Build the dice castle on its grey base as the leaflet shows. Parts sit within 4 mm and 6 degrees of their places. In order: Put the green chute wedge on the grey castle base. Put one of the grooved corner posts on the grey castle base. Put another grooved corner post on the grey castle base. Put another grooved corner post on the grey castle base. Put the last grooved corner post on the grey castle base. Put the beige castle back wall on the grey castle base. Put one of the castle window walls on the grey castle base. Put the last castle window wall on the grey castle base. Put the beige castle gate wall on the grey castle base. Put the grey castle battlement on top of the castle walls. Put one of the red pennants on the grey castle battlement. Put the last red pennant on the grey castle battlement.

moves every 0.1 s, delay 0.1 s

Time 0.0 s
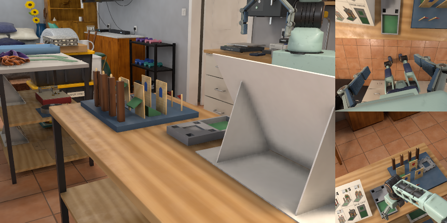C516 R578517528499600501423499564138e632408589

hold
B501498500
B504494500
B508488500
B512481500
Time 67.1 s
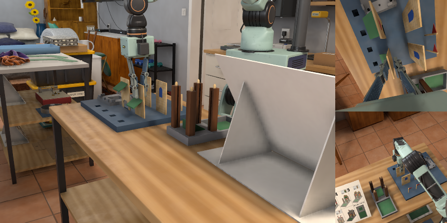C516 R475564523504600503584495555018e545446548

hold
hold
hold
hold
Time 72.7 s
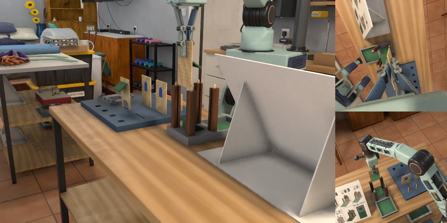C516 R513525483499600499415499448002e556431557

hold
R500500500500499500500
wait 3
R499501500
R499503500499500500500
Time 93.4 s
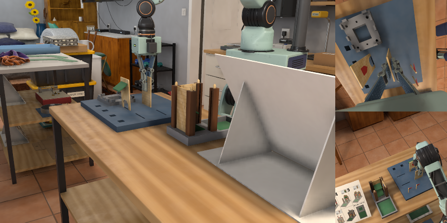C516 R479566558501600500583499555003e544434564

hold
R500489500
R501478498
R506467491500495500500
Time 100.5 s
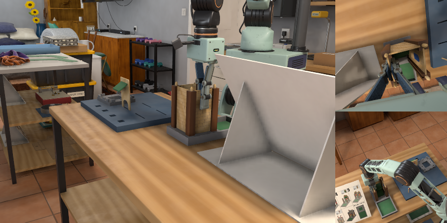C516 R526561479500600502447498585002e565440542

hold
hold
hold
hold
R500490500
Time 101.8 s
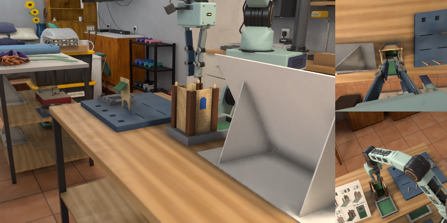C516 R518538488500600502431499572020e565430553

R472502528500480499500
R472502528501481500500
R472502528501481500500
R472502528500481500500
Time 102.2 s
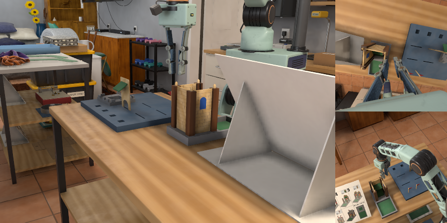C516 R506539500500600502413499549020e558428559

R472503528500481499500
R473502528500481499500
R472502529500480500500
R473503529500480500500
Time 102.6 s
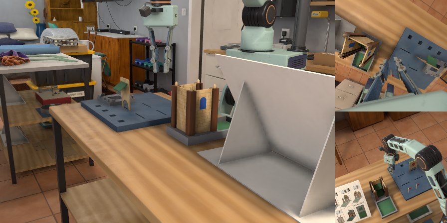C516 R494540512501600502402500521020e551428564

R474504529500481500500
R473503529500481500500
R472503529500481499500
R472503528500481499500
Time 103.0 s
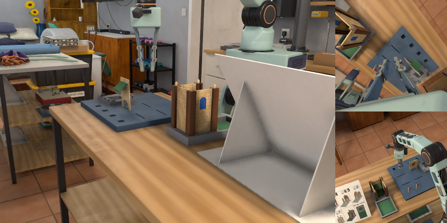C516 R482541525500600502400501492020e544429570

R472504527500480500500
R473504527500480500500
R473504527499481500500
R475507526499483500500
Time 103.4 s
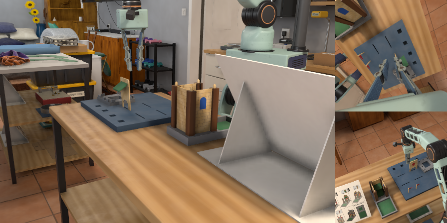C516 R470543537501600502407502464020e536433576

R480510523500485500500
R487512515500489500500
R493513508500494500500
R497508503
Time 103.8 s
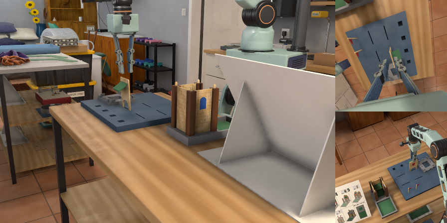C516 R462547545502600501416502446020e530436581

R499503501
hold
hold
hold
R500507500
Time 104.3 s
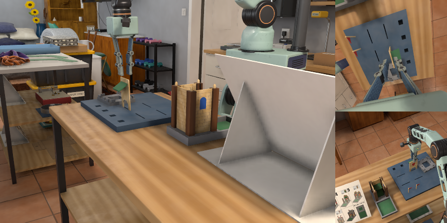C516 R462549546502600501416502445020e529437581

R500513500
R500515501
R500512501
R500508500
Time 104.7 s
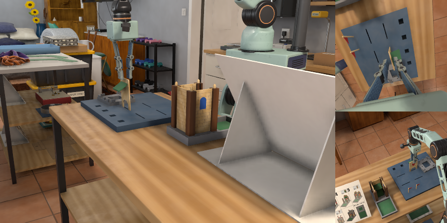C516 R462553546502600501416502445020e528439580

hold
hold
R501499500500500500480
hold
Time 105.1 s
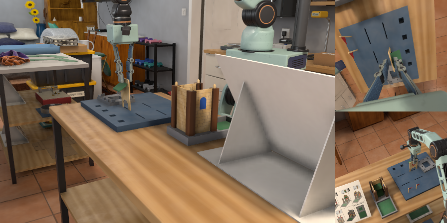C516 R462555546502600501416502446020e527440580

R500500500
hold
hold
hold
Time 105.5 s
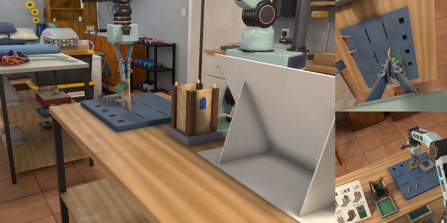C516 R462555546502600501416502445003e527440580

hold
hold
R500490500
R501479498
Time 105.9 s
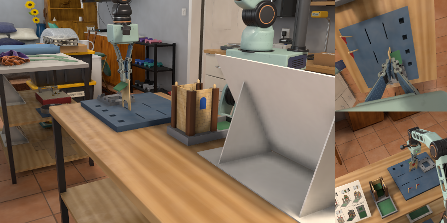C516 R462555546502600501416502445002e527440580

R509469492
R518464485
R527466478500500501500
R534471473
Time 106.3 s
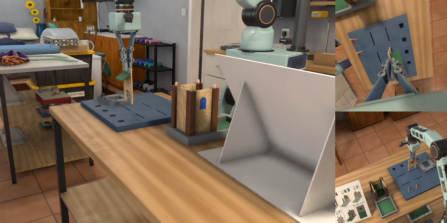C516 R466543542501600501416501446002e533434581

R538474471
R539475470
R539477470
R539478471500501500500
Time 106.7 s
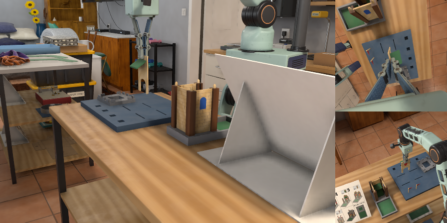C516 R482531531500600501416500446002e545425579

R539478470499501500500
R539478470
R538477470
R539477470500500500500
